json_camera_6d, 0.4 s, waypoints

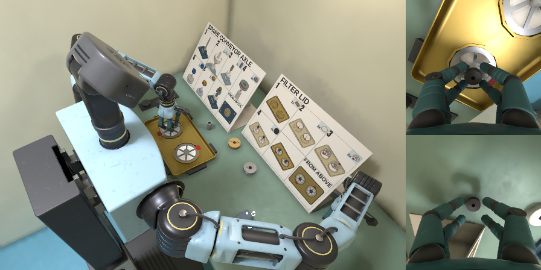R 441 277 966, 0 62 78, -75 52 -41, 31, tips 19 -23 131, 19 23 131, -19 23 131, -19 -23 131. L -138 -42 1227, -1 63 78, -39 72 -58, 20, tips 18 18 131, 19 -18 131, -19 -18 131, -19 19 131. Base. Camera 967, 0 -62 -78
{"right": {"position": [0.441, 0.277, 0.966], "rotation": [0.665, 0.587, -0.461, -0.746, 0.521, -0.414], "gripper": 0.031, "thumb": [0.019, -0.023, 0.131], "index": [0.019, 0.023, 0.131], "middle": [-0.019, 0.023, 0.131], "ring": [-0.019, -0.023, 0.131]}, "left": {"position": [-0.138, -0.042, 1.227], "rotation": [0.923, 0.303, -0.238, -0.385, 0.717, -0.581], "gripper": 0.020, "thumb": [0.018, 0.018, 0.131], "index": [0.019, -0.018, 0.131], "middle": [-0.019, -0.018, 0.131], "ring": [-0.019, 0.019, 0.131]}, "base": [0.000, 0.000, 0.000]}

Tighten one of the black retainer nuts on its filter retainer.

{"right": {"position": [0.441, 0.277, 0.966], "rotation": [0.665, 0.588, -0.460, -0.746, 0.521, -0.414], "gripper": 0.031, "thumb": [0.019, -0.024, 0.131], "index": [0.019, 0.023, 0.131], "middle": [-0.019, 0.023, 0.131], "ring": [-0.019, -0.022, 0.130]}, "left": {"position": [-0.138, -0.043, 1.226], "rotation": [0.745, -0.520, 0.418, 0.667, 0.583, -0.464], "gripper": 0.020, "thumb": [0.019, 0.019, 0.131], "index": [0.019, -0.018, 0.131], "middle": [-0.019, -0.018, 0.131], "ring": [-0.019, 0.019, 0.131]}, "base": [0.000, 0.000, 0.000]}
